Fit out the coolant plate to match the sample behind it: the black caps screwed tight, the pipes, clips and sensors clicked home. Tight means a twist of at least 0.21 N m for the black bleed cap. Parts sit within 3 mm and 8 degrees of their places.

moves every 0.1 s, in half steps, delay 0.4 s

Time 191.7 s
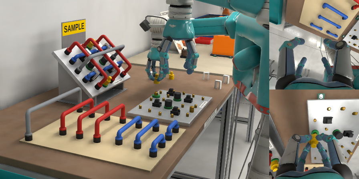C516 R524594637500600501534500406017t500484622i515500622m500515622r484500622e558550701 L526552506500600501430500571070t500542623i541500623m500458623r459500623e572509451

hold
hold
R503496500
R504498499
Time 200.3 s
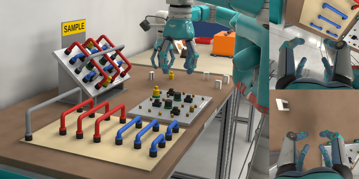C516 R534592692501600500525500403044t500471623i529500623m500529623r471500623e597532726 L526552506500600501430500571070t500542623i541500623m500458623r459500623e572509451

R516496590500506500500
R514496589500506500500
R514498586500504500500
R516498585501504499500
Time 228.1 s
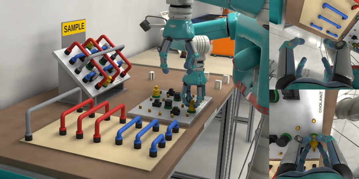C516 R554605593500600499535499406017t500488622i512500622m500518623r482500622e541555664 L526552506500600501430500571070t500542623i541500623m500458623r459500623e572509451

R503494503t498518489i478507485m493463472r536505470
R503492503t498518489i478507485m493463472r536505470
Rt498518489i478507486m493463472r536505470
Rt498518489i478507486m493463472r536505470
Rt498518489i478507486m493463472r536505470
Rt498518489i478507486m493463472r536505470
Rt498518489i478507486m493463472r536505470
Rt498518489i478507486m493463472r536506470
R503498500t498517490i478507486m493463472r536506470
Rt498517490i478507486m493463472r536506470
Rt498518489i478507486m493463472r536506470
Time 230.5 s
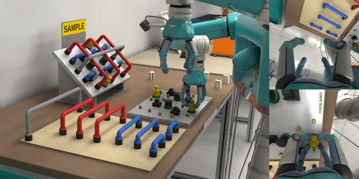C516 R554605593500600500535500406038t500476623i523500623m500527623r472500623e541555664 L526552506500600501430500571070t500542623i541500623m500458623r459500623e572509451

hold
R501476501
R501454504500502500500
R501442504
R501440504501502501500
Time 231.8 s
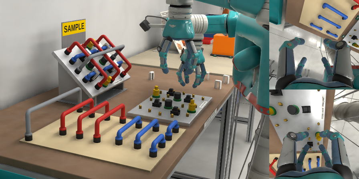C516 R552587603500600500532500405044t500472623i528500623m500529623r471500623e541544672 L526552506500600501430500571070t500542623i541500623m500458623r459500623e572509451

R480486592
R480488592501502499500m500501500r499500500
R480492592501502499500
R480492589
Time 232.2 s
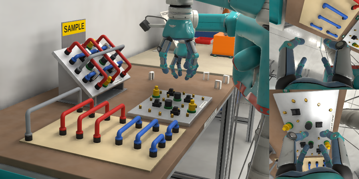C516 R547585622500600500530500405044t500471623i529500623m500529623r471500623e550542692 L526552506500600501430500571070t500542623i541500623m500458623r459500623e572509451

R480488587501502501500
R480486587501504501500
R482486582
R481488578500502500500
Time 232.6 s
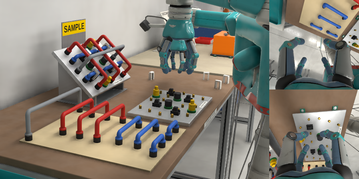C516 R543583642501600500528500404045t500471623i529500623m500529623r471500623e564538709 L526552506500600501430500571070t500542623i541500623m500458623r459500623e572509451

R483490571500502500500
R485490564500504500500
R487490557
R490490552501502501500
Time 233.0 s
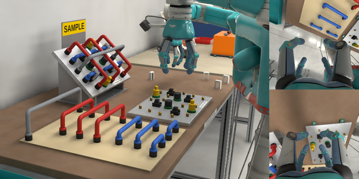C516 R538581662500600500527500404045t500471623i529500623m500530623r470500623e582532720 L526552506500600501430500571070t500542623i541500623m500458623r459500623e572509451

R493490543
R495492534500502500500
R496494522500504500500
R498494513
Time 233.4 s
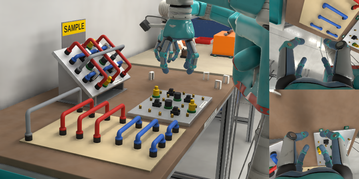C516 R536580674500600500525500403045t500471623i529500623m500530623r470500623e588529723 L526552506500600501430500571070t500542623i541500623m500458623r459500623e572509451

R500496506
hold
hold
hold
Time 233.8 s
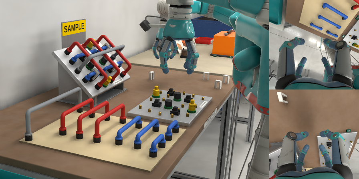C516 R534579681500600500523500403045t500471623i529500623m500530623r470500623e593527724 L526552506500600501430500571070t500542623i541500623m500458623r459500623e572509451

B500500496
B500500486
B500500469
R504496502 L503496503 B500499453
R505498503500502500500 B500498442
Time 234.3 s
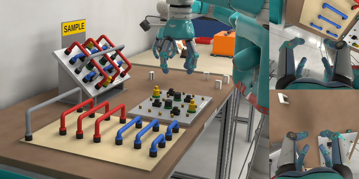C516 R534579681500600500523500403045t500471623i529500623m500530623r470500623e593527724 L526552506500600501430500571070t500542623i541500623m500458623r459500623e572509451

L499498501 B500497434
L499498501 B500495429
B500493430
R501496501 B501491435
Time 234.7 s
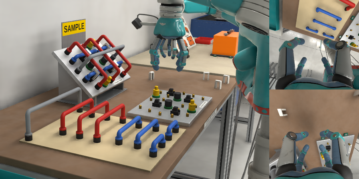C516 R545579688500600500513500401045t500471623i529500623m500530623r470500623e604527726 L520552516500600501437500578070t500542623i541500623m500458623r459500623e563509455

B500489443
R499498501 L500498500 B500487457
B499485471
R499496499 B498484486
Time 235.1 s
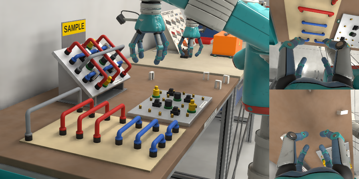C516 R568579701500600500492500400045t500471623i529500623m500530623r470500623e633527725 L508552537500600500454500589070t500542623i541500623m500458623r459500623e538509468

R497496497 L502496496
hold
L504496499
hold
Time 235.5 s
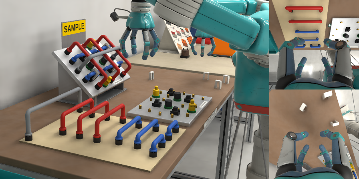C516 R581579706500600500481500402045t500471623i529500623m500530623r470500623e652527722 L502552550501600500465500594070t500542623i541500623m500458623r459500623e522509481

hold
R504496499
hold
L501498499
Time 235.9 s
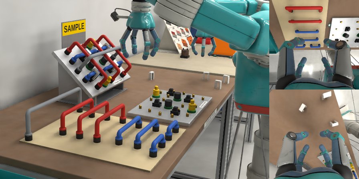C516 R581579706500600500480500402045t500471623i529500623m500530623r470500623e653527722 L503552550500600500465500594070t500542623i541500623m500458623r459500623e522509481

R500498500
L501498499t500498500i498500500m500502500r502500500 B500500500
L500512494t500496499i494500499m500506499r506500499
L496532490t500499500i499500500m500501500r501500500
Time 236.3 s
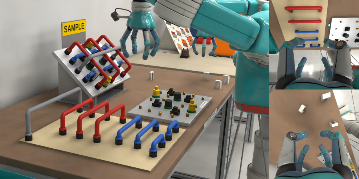C516 R582579706500600500480500402045t500471623i529500623m500530623r470500623e653527721 L503552550500600500465500594070t500542623i541500623m500458623r459500623e522509481

L490552482t500495500i495500500m500505500r505500500
L489564478t500494499i492500499m500508499r508500499
L487574474t500499500i499500500m500501500r501500500
L486578472t500496500i496500500m500504500r504500500
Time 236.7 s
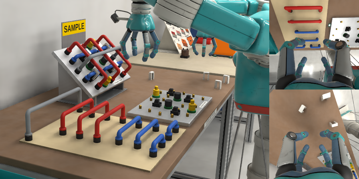C516 R582579706500600500480500402045t500471623i529500623m500530623r470500623e653527721 L503554550500600500466500594065t500539623i539500623m500461623r461500623e522509480

L485582474t500497501i496500501m500504501r504500501
L487584477i496500500m500504500r504500500
L491582481t500496500i495500500m500505500r505500500
L494578487i498500500m500502500r502500500e494524500
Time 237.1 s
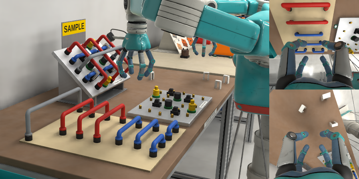C516 R582579706500600500480500402045t500471623i529500623m500530623r470500623e653527721 L500572544501600500466500594057t500536623i535500623m500465623r465500623e523516475

L496572493t500491497i488500496m500512496r512500496
L497562497499498501500t500497500i498500500m500502500r502500500
L501546499t500492498i488500497m500512497r512500497
L501526499t500502502i503500502m500497502r497500502
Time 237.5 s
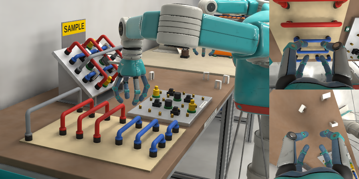C516 R582579706500600500480500402045t500471623i529500623m500530623r470500623e653527721 L497588540501600500466500594048t500531623i530500623m500470623r470500623e523521474

L503512500t500502501
Li506500502m500494502r494500502
hold
L500496500
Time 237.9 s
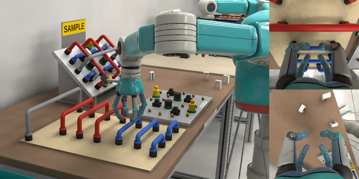C516 R582579706500600500480500402045t500471623i529500623m500530623r470500623e653527721 L497601540500600500465500594032t500524622i522500621m500478621r478500621e521527475

hold
hold
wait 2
L501496499
hold
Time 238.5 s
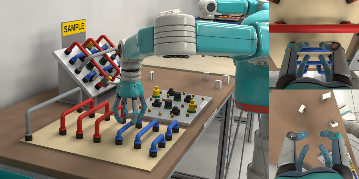C516 R582579706500600500480500402045t500471623i529500623m500530623r470500623e653527721 L497602540500600500465500594041t500528623i527500623m500473623r473500623e521527475

hold
L502502496
L502508496
L503510497
L501506499
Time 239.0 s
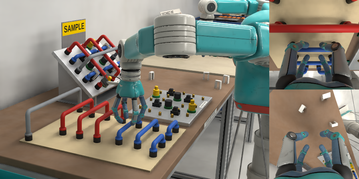C516 R582579706500600500480500402045t500471623i529500623m500530623r470500623e653527721 L497602540500600500465500594041t500528623i527500623m500473623r473500623e521527475

L501504499
hold
hold
Lt500496500i496500500m500504500r504500500
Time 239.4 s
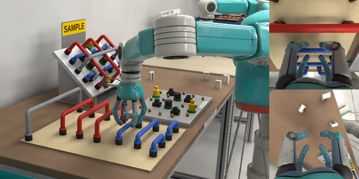C516 R582579706500600500480500402045t500471623i529500623m500530623r470500623e653527721 L497604539500600500465500594041t500528623i527500623m500473623r473500623e521528475

Lt500488500i488500500m500512500r512500500
Lt500488500i488500500m500512500r512500500
Lt500491500
Lt500492497i488500495m500512495r512500495
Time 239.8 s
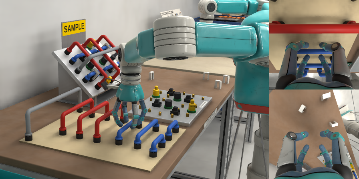C516 R582579706500600500480500402045t500471623i529500623m500530623r470500623e653527721 L497604539500600500465500594041t500528623i527500623m500473623r473500623e521528475

Lt500484490i476500485m500525484r525500484
Lt500476483i466500474m500534473r535500473
Lt500478485i469500477m500531476r532500476
Lt500478484i468500475m500532475r533500475
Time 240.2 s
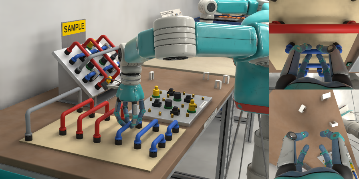C516 R582579706500600500480500402045t500471623i529500623m500530623r470500623e653527721 L497604539500600500465500594021t500517624i517500624m500482624r482500624e521528475

Lt500477484i468500474m500533475r533500474
Lm500533474r533500473
L503494500
L503478500
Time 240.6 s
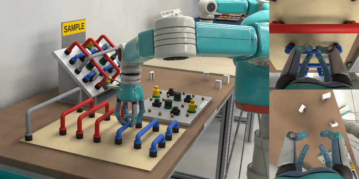C516 R582579706500600500480500402045t500471623i529500623m500530623r470500623e653527721 L497604539500600500465500594015t500514622i514500622m500485621r485500622e521528475

L500456500
L500442503
L502436509
L511442528
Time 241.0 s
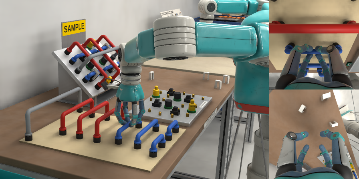C516 R582579706500600500480500402045t500471623i529500623m500530623r470500623e653527721 L497604539500600500465501594015t500514621i514500621m500485621r485500622e521528475

L518454551
L528474571e470492551
L533488583
L537496590
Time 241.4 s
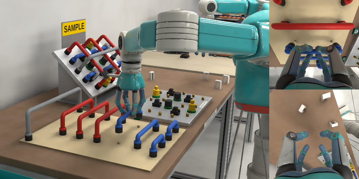C516 R582579706500600500480500402045t500471623i529500623m500530623r470500623e653527721 L497592541500600500465500594015t500514621i514500621m500486621r485500622e521524475

L538498592
L537498590
L537498590e475504586
L537498590
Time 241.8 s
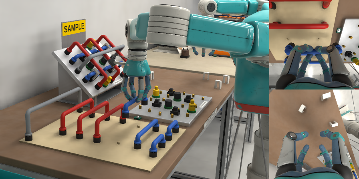C516 R582579706500600500480500402045t500471623i529500623m500530623r470500623e653527721 L503588556500600499465501594015t500514621i514500621m500486621r486500622e514523488

L537498590503500500500
L534496587
L535496581
L532496576
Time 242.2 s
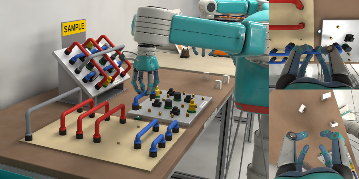C516 R582579706500600500480500402045t500471623i529500623m500530623r470500623e653527721 L511589576500600499465501594014t500514621i514500621m500486621r486500622e509525507

L530500570
L523510560
L517524544
L510530523
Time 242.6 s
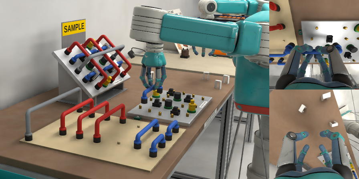C516 R582579706500600500480500402045t500471623i529500623m500530623r470500623e653527721 L519589594500600500465500594014t500514621i514500621m500486621r486500622e508526525

L505532506
L501524499
L501512499
L500502500
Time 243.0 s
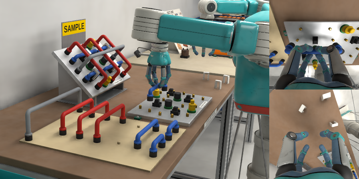C516 R582579706500600500480500402045t500471623i529500623m500530623r470500623e653527721 L523592605500600500465500594014t500514621i514500621m500486621r486500621e509529534

hold
L501498499
hold
hold
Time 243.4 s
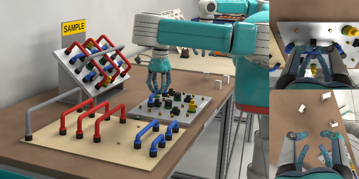C516 R582579706500600500480500402045t500471623i529500623m500530623r470500623e653527721 L524598606500600500465500594014t500514621i514500621m500486621r486500621e509532536

hold
L500496500
L497496500
L497498500
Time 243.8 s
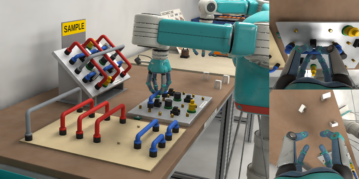C516 R582579706500600500480500402045t500471623i529500623m500530623r470500623e653527721 L523598606500600501465500594014t500514621i514500621m500486621r486500621e509532536

L499500499
L501502499
L501502499
L501502499
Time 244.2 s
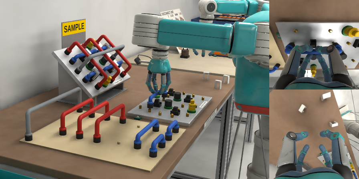C516 R582579706500600500480500402045t500471623i529500623m500530623r470500623e653527721 L523598606500600501465499594014t500514621i514500621m500486621r486500621e509532536

L500502500
L500502500
L501502499
hold
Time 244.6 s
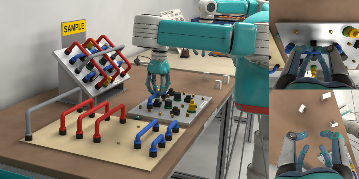C516 R582579706500600500480500402045t500471623i529500623m500530623r470500623e653527721 L523599606500600501465500594014t500514621i514500621m500486621r486500621e509533536

Lt500477483i468501475m499532475r533501474
hold
hold
L501498499
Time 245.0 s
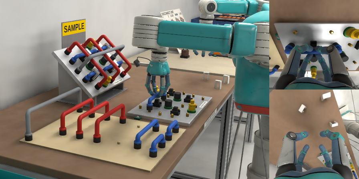C516 R582579706500600500480500402045t500471623i529500623m500530623r470500623e653527721 L523600606500600501465500594014t500514621i514500621m500486621r486500621e509534536

L501500499
L500502500
L500502500
L501502499
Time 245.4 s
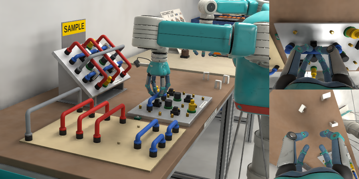C516 R582579706500600500480500402045t500471623i529500623m500530623r470500623e653527721 L523600606500600501465500594014t500513621i514500621m500486621r486500621e509534536

L501500499
L500500500
L500502500
L500502500
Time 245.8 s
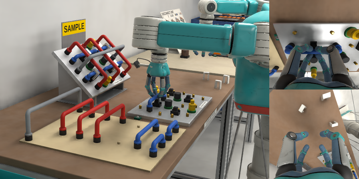C516 R582579706500600500480500402045t500471623i529500623m500530623r470500623e653527721 L523601606500600501465500594014t500513621i514500621m500486621r486500621e509534536

L500504500
L500504500
L500506500
hold
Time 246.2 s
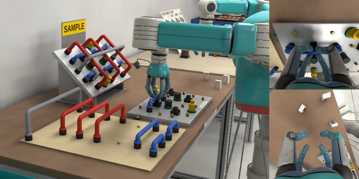C516 R582579706500600500480500402045t500471623i529500623m500530623r470500623e653527721 L523602606500600501465499594014t500513621i514500621m500486621r486500621e509535536

L499508501
L499510501
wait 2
L499506501
L499502501
L499498501
L499496501
L500492503
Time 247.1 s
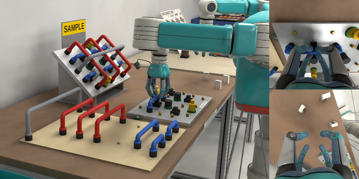C516 R582579706500600500480500402045t500471623i529500623m500530623r470500623e653527721 L523602606500600501465499594014t500513621i514500621m500486621r486500621e509535536

L500490503
hold
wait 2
L501496499500500500500
hold
